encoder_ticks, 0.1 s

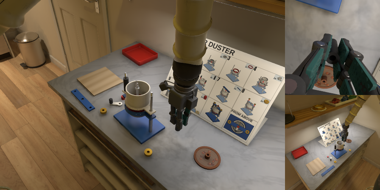R joints 146 41 -24 116 -48 -22 -57, 513 -595 92, 0 0 -100, 86 -51 0, 15. Torso joints 773. Base. Camera -46 -654 680, 72 25 -65, 33 -94 0
3711,2514,1779,3366,1497,1802,1401,15,773,0,0,2048

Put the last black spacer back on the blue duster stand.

3720,2514,1777,3367,1501,1793,1398,9,773,0,0,2048
